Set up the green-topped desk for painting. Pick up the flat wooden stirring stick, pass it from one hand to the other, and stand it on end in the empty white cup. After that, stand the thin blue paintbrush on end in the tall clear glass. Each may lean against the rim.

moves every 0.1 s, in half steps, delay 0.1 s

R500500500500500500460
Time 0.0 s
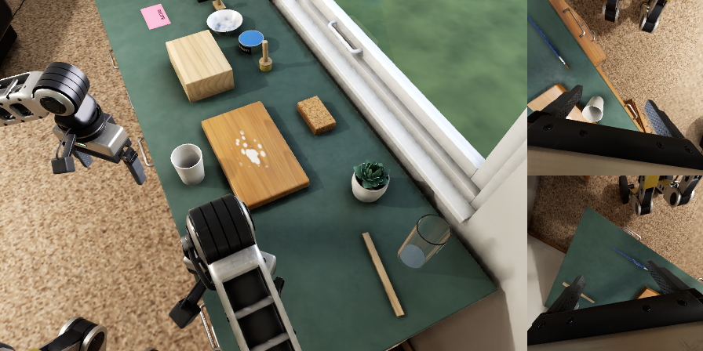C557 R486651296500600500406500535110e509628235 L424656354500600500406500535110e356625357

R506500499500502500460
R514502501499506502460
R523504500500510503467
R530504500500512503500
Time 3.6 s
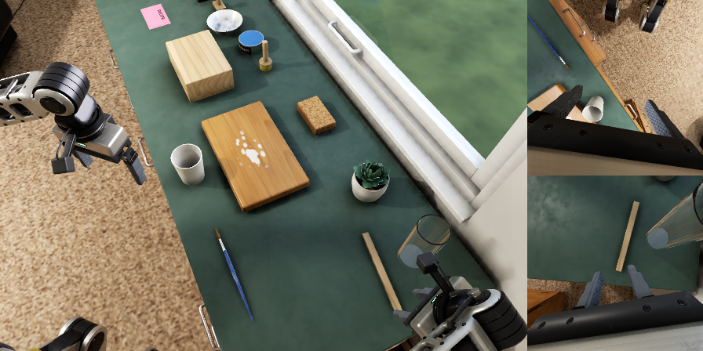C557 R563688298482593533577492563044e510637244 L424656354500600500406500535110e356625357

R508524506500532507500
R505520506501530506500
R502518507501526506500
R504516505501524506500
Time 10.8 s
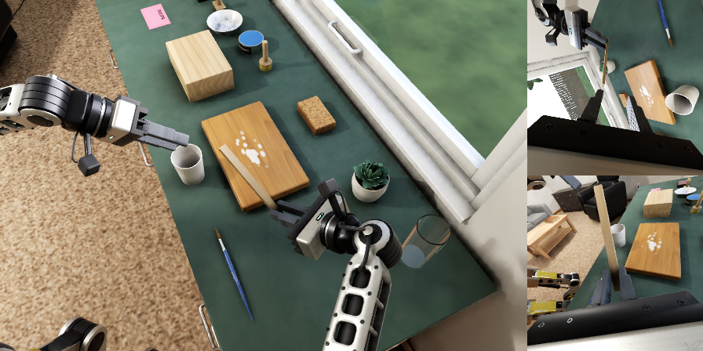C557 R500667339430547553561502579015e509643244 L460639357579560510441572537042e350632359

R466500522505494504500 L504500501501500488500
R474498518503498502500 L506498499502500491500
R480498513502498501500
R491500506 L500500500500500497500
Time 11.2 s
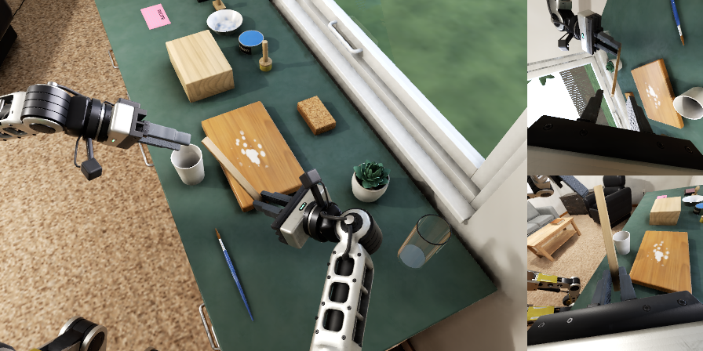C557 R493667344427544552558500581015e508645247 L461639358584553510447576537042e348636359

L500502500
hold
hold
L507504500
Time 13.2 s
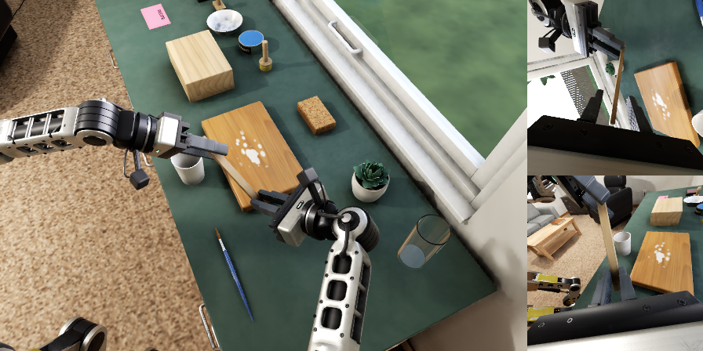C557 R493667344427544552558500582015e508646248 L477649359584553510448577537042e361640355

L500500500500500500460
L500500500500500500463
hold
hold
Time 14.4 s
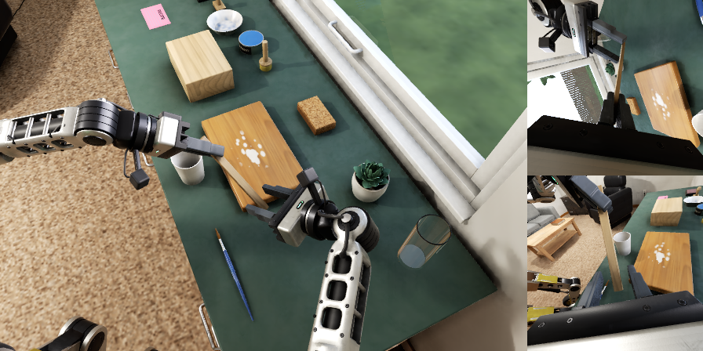C557 R493667344427544552558500582044e508646248 L476649359584553510448577537006e361640355

hold
R506496495
R516490489
R521488486
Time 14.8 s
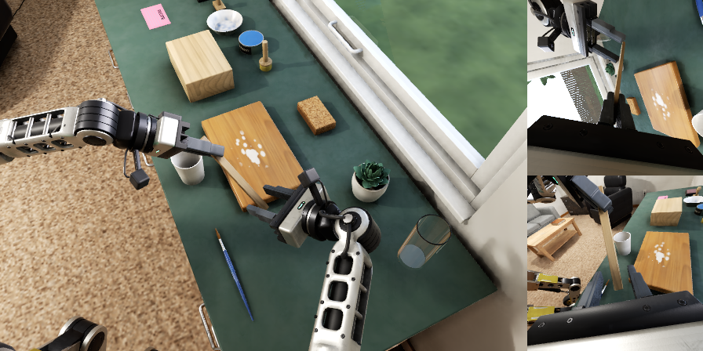C557 R494666343427544552558500582044e508645247 L477649359584553510448577537006e361640355

R522488484
R519488485
R517488488
hold
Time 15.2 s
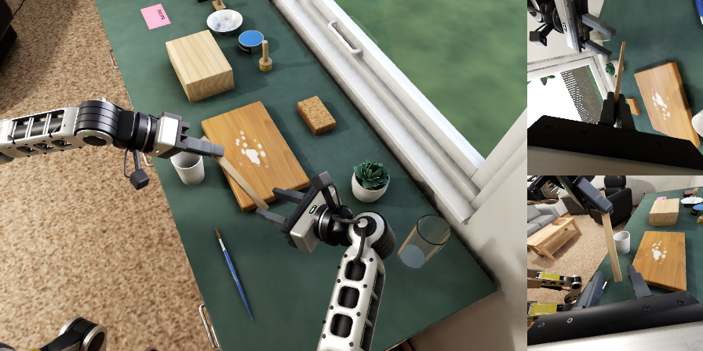C557 R499663340427544552558500582044e509643246 L476649359584553510448577537006e361640355

hold
R500500500
hold
L499500502
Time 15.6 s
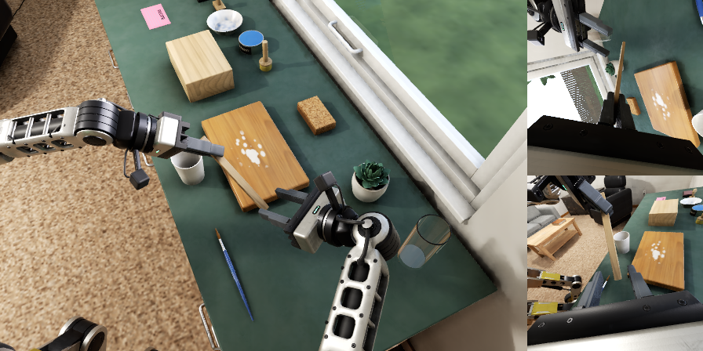C557 R499663340427544552558500582044e509643246 L477649359584553510448577537006e361640355

L496498505502500501500
L491496508503500502500
L483496512504500505500
L477494517504500508500
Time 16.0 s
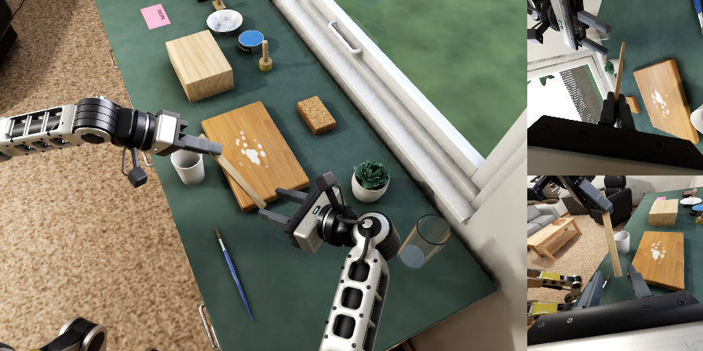C557 R499663340427544552558500582044e509643246 L475649361584554511447575538006e360640355

L469492524507500510500
L464490530509500512500
L463492535509500514500
L464492538512500517500
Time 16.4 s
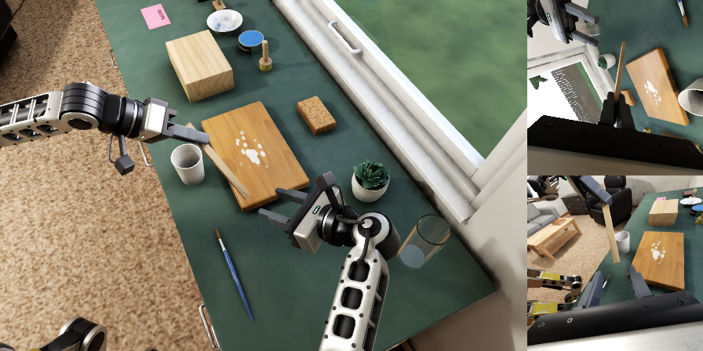C557 R499663340427544552558500582044e509643246 L467647368578561515440567543006e355635357

L464492538513500520500
L464494538513500520500
L462496539513500520500e488468506
L464496540515500519500
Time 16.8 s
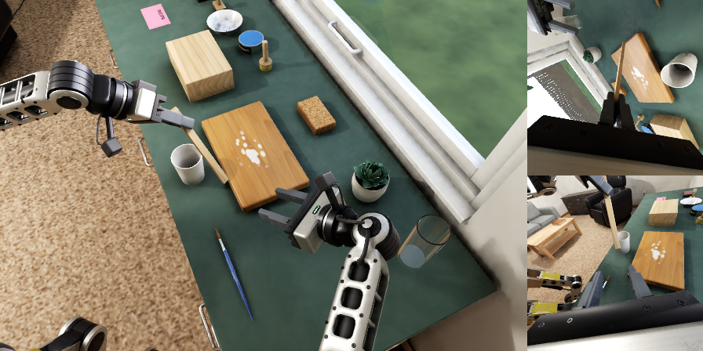C557 R499663340427544552558500582044e509643246 L459645376569570521431553549006e353629358

L466496537515500519500
L468498536513500520500
L469500534511500518500
L470502533512498517500
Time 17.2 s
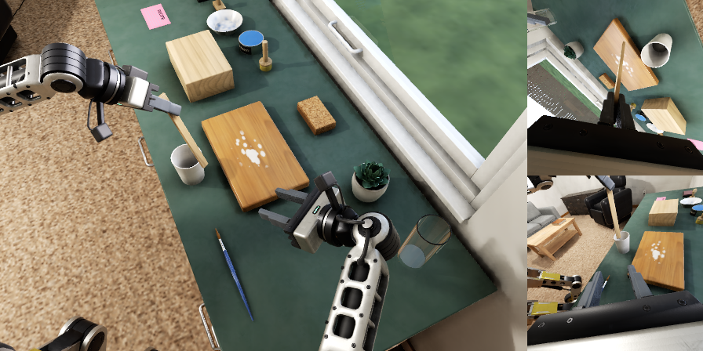C557 R499663340427544552558500582044e509643246 L452645383559576528425539554006e352625359

L471504531512498517500
L475506529511500516500
L478510526509500512500
L481512521507500510500
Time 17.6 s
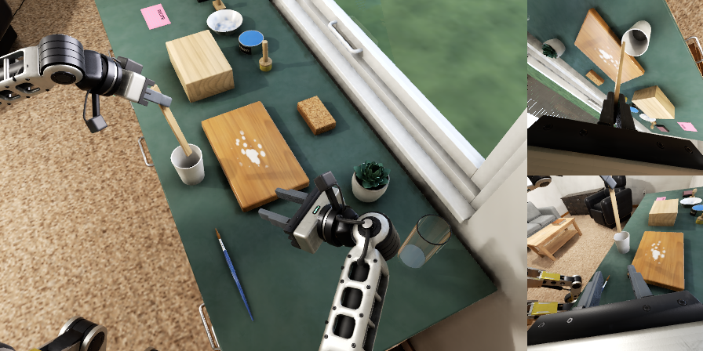C557 R499663340427544552558500582044e509643246 L446646390550580535421525556006e351622359

L486512515
L492510511502500501500
L494510508
L496508505
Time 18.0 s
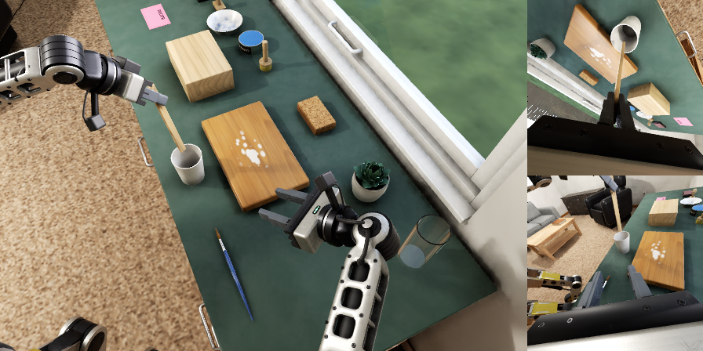C557 R499663340427544552558500582044e509643246 L444648393547580537420521557006e350623359

hold
L500502500
hold
hold
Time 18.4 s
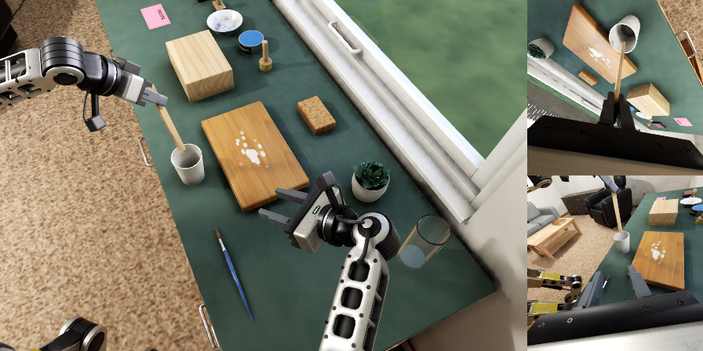C557 R499663340427544552558500582044e509643246 L443649394547580537420521557006e349623359

L500506500
L500512500
L499522502
L499530502
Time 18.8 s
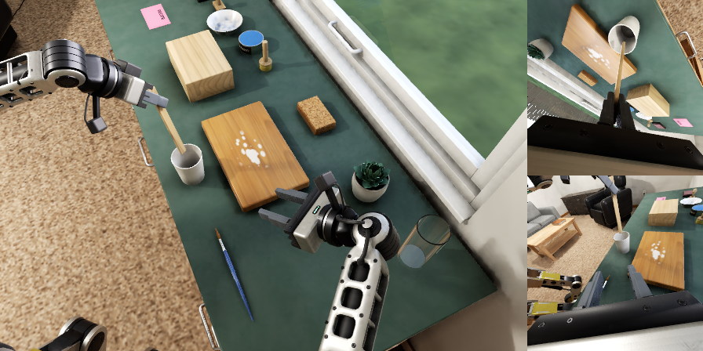C557 R499663340427544552558500582044e509643246 L443652394547580537420520557006e349625359

L500532500e496510502
L500530500
L499532502
L499534502
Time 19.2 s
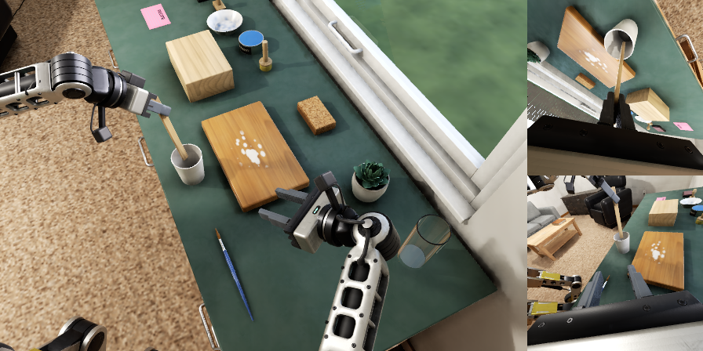C557 R499663340427544552558500582044e509643246 L443659394547580537420521557006e348628360

L499530502
L499530502
L499530502
L500530500
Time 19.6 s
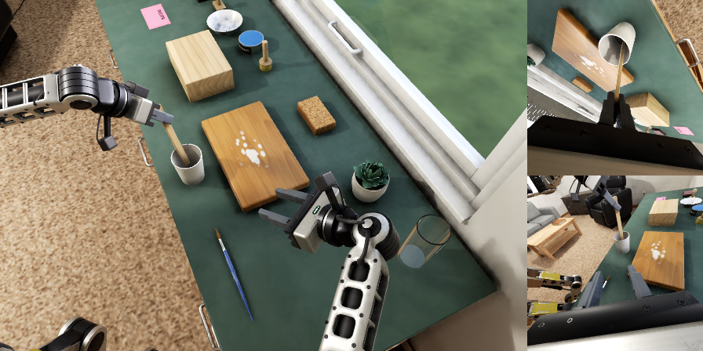C557 R499663340427544552558500582044e509643246 L443666394547580537420521557006e347632360

L500522500
L500514500
L499508502
hold
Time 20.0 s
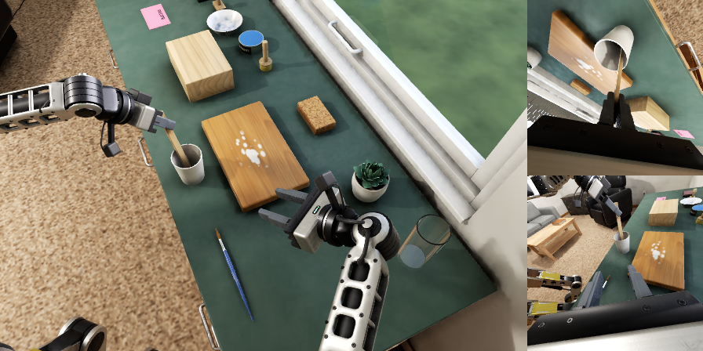C557 R499663340427544552558500582044e509643246 L443670394547580537420521557006e347634360

L500500500
hold
hold
L500502500
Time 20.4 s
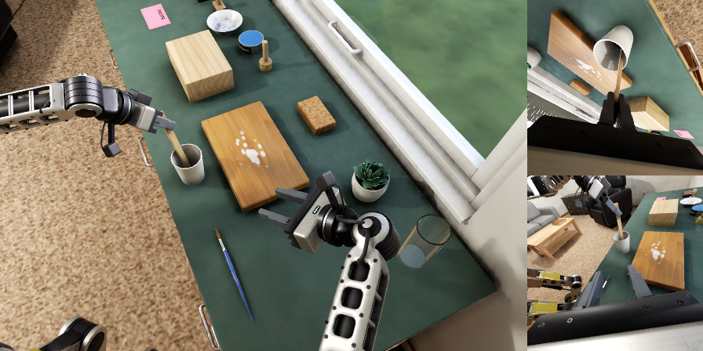C557 R499663340427544552558500582044e509643246 L443670395547580537420521557006e347634360

hold
L500504500
L500504500
L500504500
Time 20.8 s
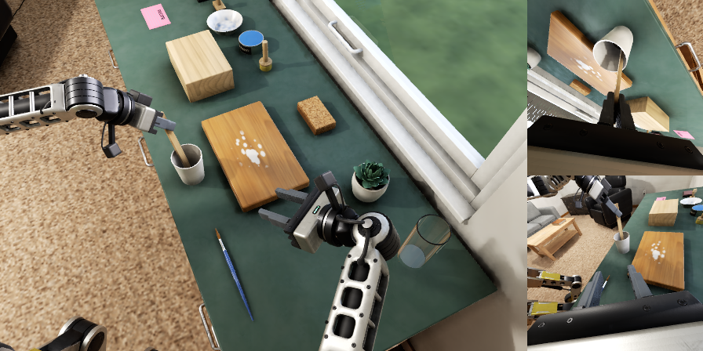C557 R499663340427544552558500582044e509643246 L443671395547580537420521557006e347634360

L500504500
L500504500
hold
L500502500
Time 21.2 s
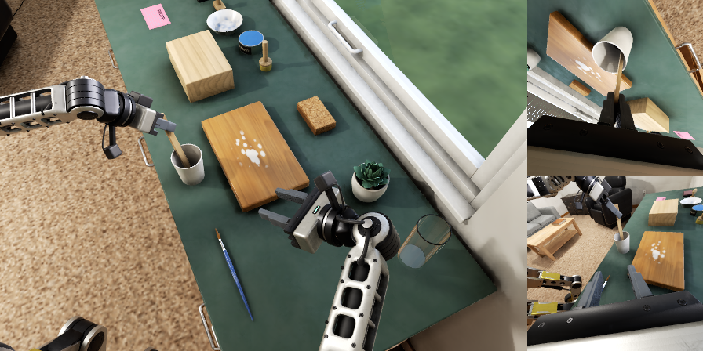C557 R499663340427544552558500582044e509643246 L443671395547580537420521557006e347635360

L500504500
L500504500
L500504500
L500504500
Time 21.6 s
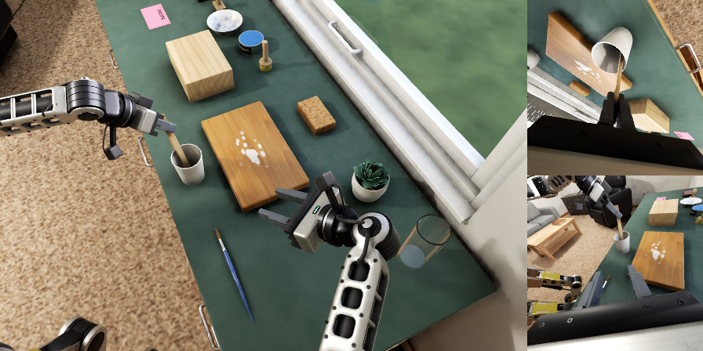C557 R499663340427544552558500582044e509643246 L443672395547580537420521557006e347635360

hold
L500502500
L500504500
L500504500
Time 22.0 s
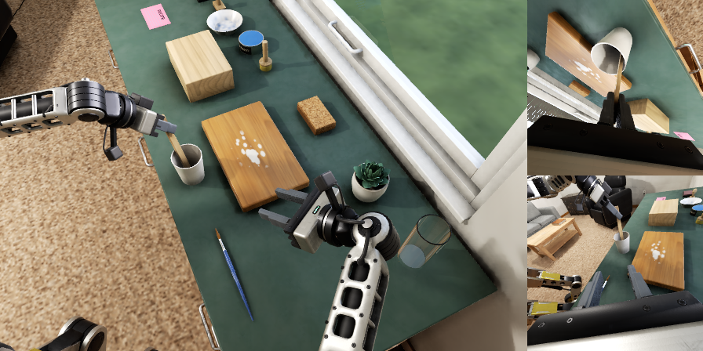C557 R499663340427544552558500582044e509643246 L443673394547580537420521557006e347635360

L500504500
L500504500
L500500500
hold
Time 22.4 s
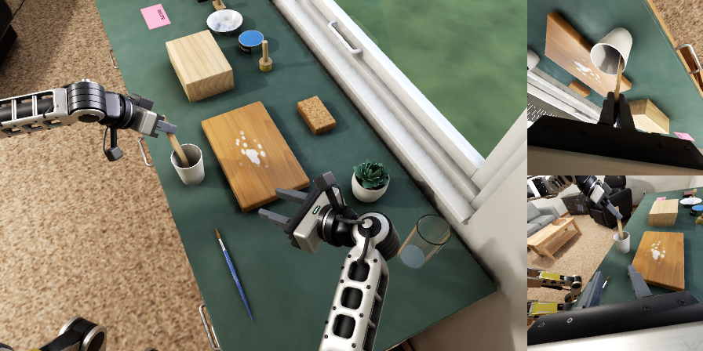C557 R499663340427544552558500582044e509643246 L443673394547580537420521557006e347636359

hold
hold
hold
hold
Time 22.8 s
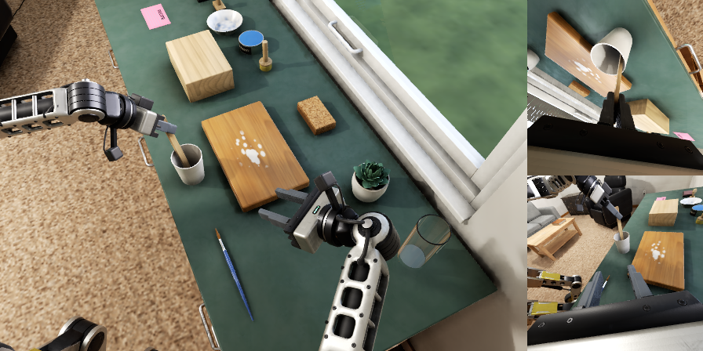C557 R499663340427544552558500582044e509643246 L443673395547580537420521557006e347636360

L500500500500500500540
L500500500500500500540
L500500500500500500540
L500500500500500500511
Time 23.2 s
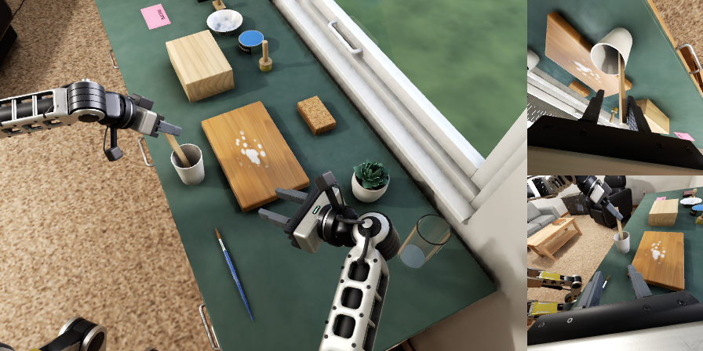C557 R499663340427544552558500582044e509643246 L443673394547580537420521557048e347636359

hold
hold
hold
hold
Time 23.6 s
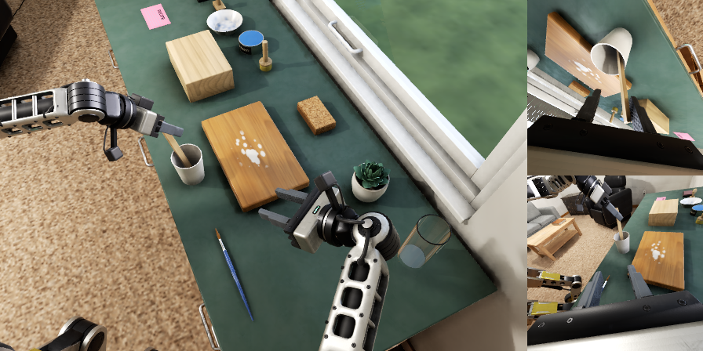C557 R499663340427544552558500582044e509643246 L443673394547580537420521557050e347636360

hold
hold
hold
L501502498495500494496
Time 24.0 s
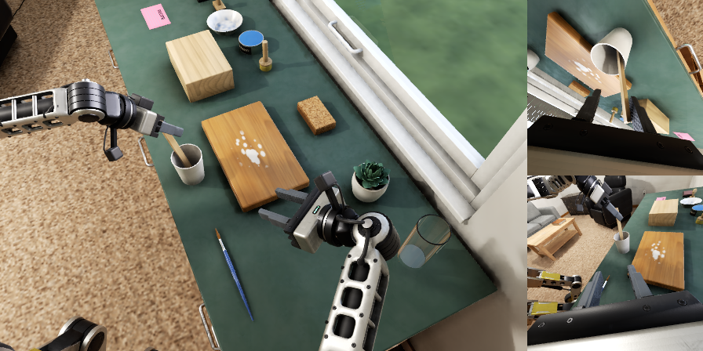C557 R499663340427544552558500582044e509643246 L443673394547580537420521557050e347636360

L504502498491500488500
L503502500494500491496
L501500498
L501500498500500500496
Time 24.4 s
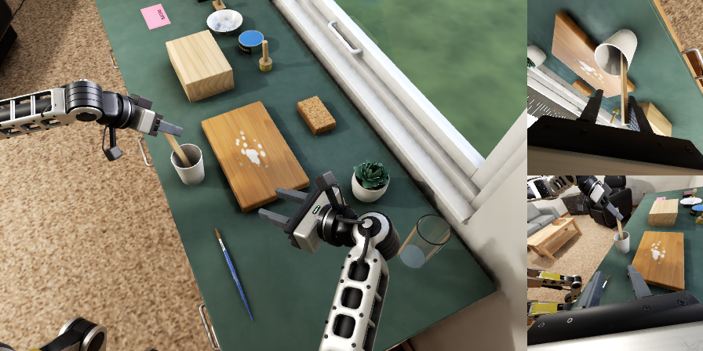C557 R499663340427544552558500582044e509643246 L444673394552579534422528556043e345638360

L500500500
L500500500500500500496
hold
L500500500500500500496
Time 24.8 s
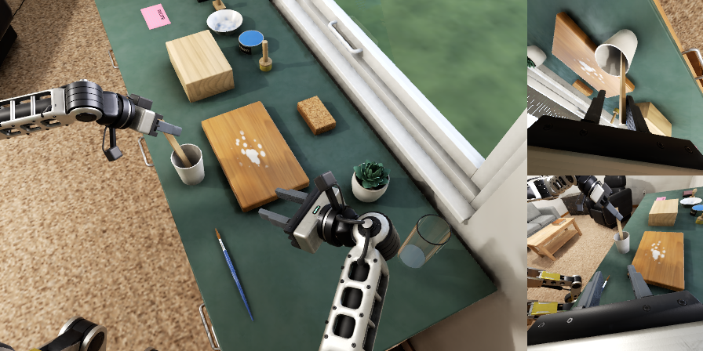C557 R499663340427544552558500582044e509643246 L444673394552579534422528556035e345638360

hold
L500500500500500500496
hold
L500500500500500500496
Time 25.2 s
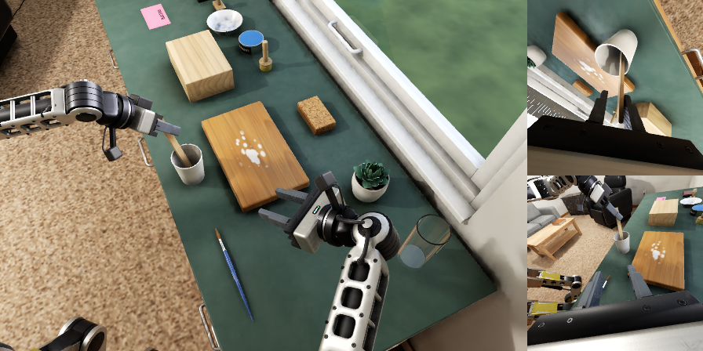C557 R499663340427544552558500582044e509643246 L444673394552579534422528556027e345638360

hold
L500500500500500500496
hold
L500500500500500500496
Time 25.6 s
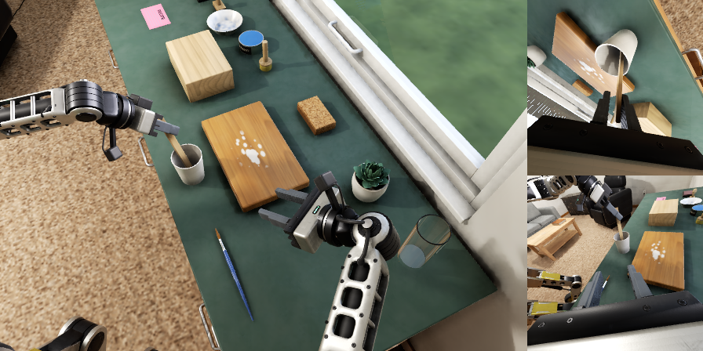C557 R499663340427544552558500582044e509643246 L444673394552579534422528556019e345638360

hold
L500500500500500500496
hold
L500500500500500500497
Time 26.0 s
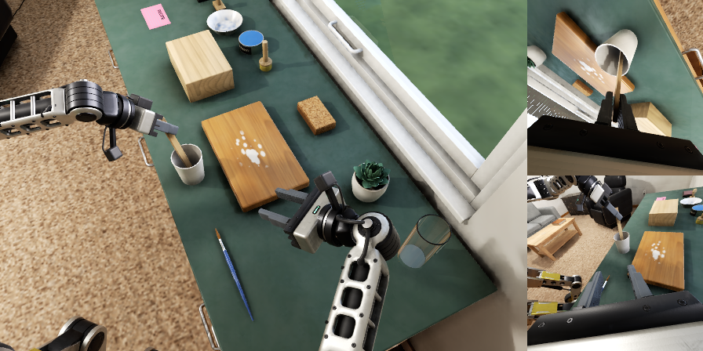C557 R499663340427544552558500582044e509643246 L444673394552579534422528556011e345638360

hold
L500502500500500500497
hold
hold
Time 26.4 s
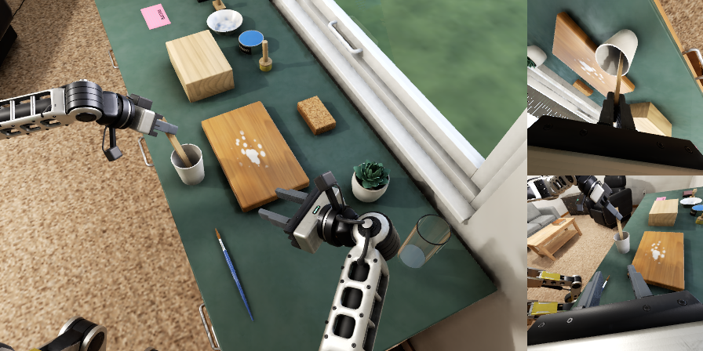C557 R499663340427544552558500582044e509643246 L444673394552579534422528556006e345638360

hold
hold
hold
L500498500502500504500
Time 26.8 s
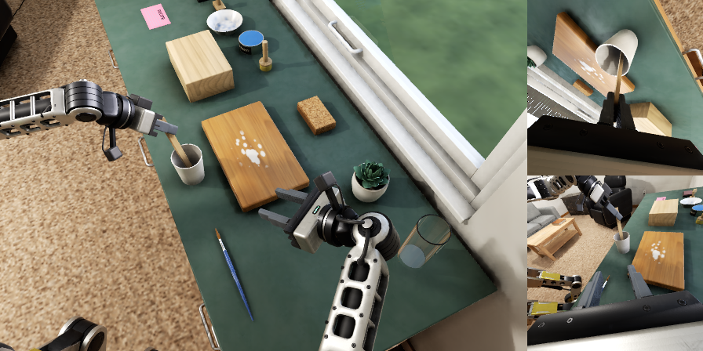C557 R499663340427544552558500582044e509643246 L444673394552579534422528556006e345638360

L501496498505500506500
L500494500507500508500
L496492502508500509500
L495494504509500512500
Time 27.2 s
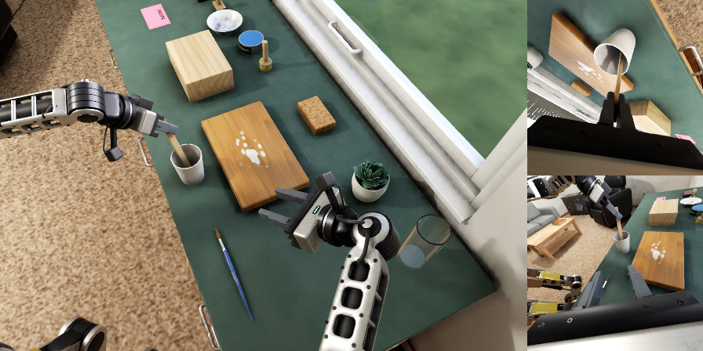C557 R499663340427544552558500582044e509643246 L443672394548580537421522557006e346636360

L497496500507500510500
L500498500507500508500
L501500498505500506500
hold
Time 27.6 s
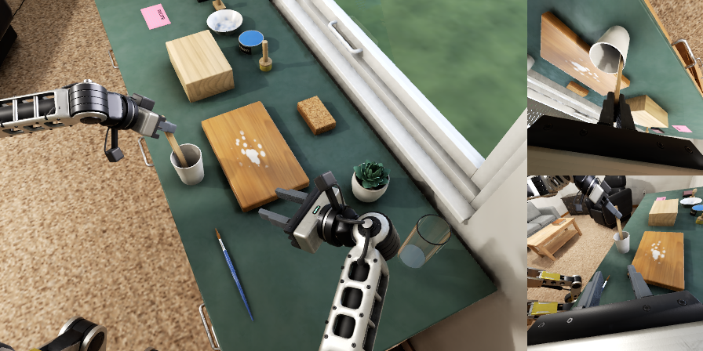C557 R499663340427544552558500582044e509643246 L443672394543581541419513558006e348634359

L500500500502500501500
L500500500
hold
hold
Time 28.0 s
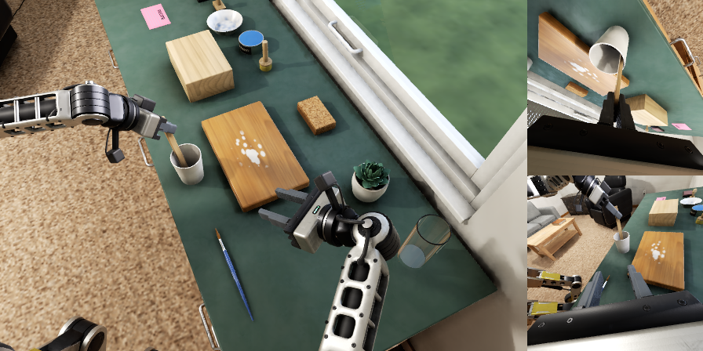C557 R499663340427544552558500582044e509643246 L443672394542581542419512558006e349634359

L500502500
hold
L500502500
hold
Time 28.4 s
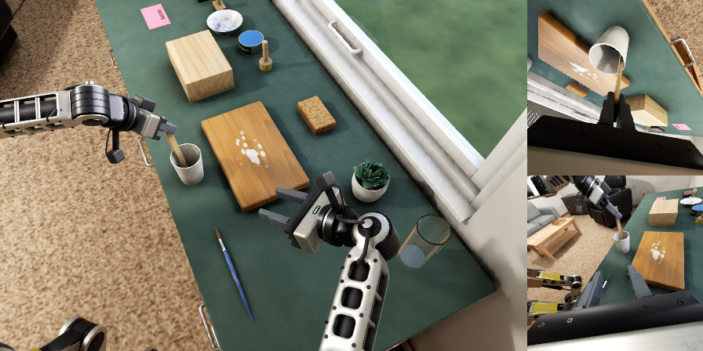C557 R499663340427544552558500582044e509643246 L443672394542581542419512558006e349634359

L500502500
L500504500
L500500500
hold
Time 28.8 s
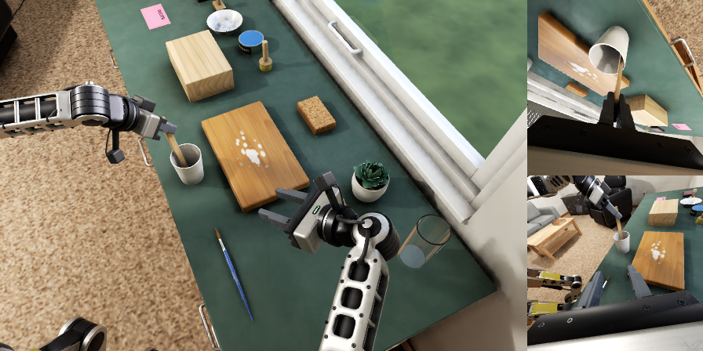C557 R499663340427544552558500582044e509643246 L443672394542581542419512558006e349634359

hold
hold
hold
hold
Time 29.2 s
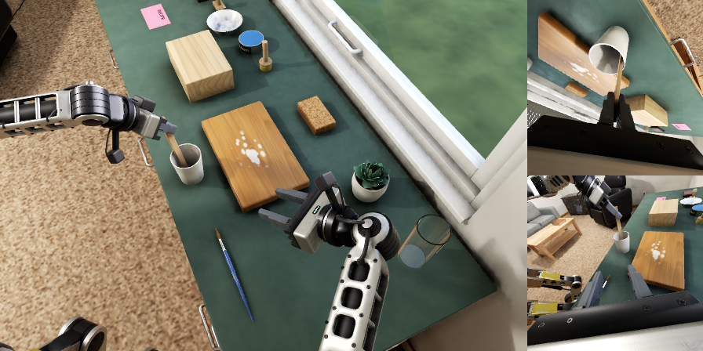C557 R499663340427544552558500582044e509643246 L443672394542581542419512558006e349634359

L500500500500500500540
L500500500500500500540
L500500500500500500540
L500500500500500500511
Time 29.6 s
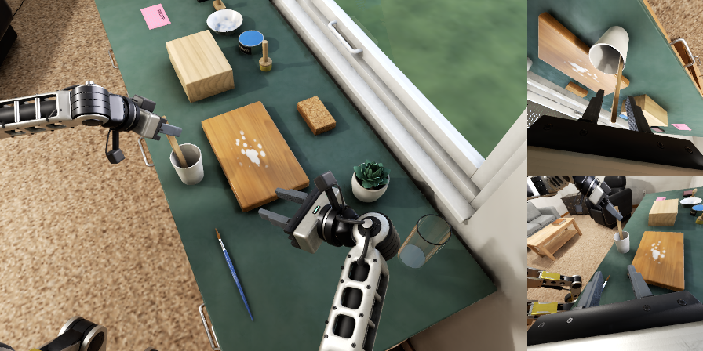C557 R499663340427544552558500582044e509643246 L443672394542581542419512558048e349634359

hold
hold
hold
hold
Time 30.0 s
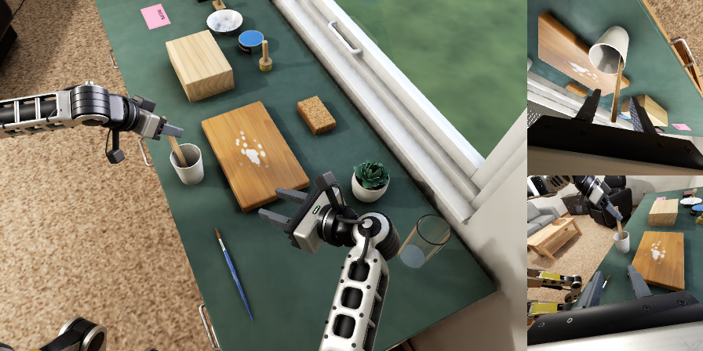C557 R499663340427544552558500582044e509643246 L443672394542581542419512558050e349634359

L494490495
L488478489
L479464481
L470456477
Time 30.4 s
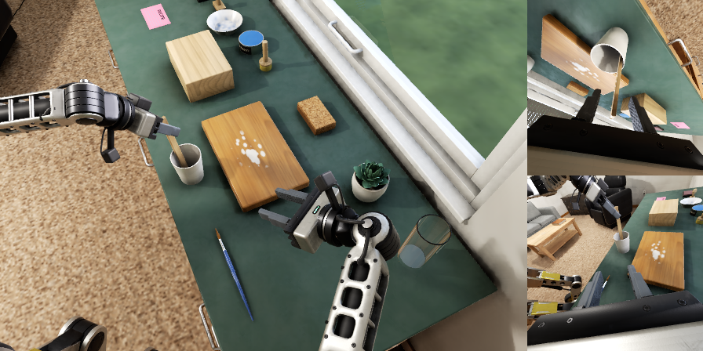C557 R499663340427544552558500582044e509643246 L441669392542581542419512558050e348633360

L464452475
L461454475
L460458477
L457460480
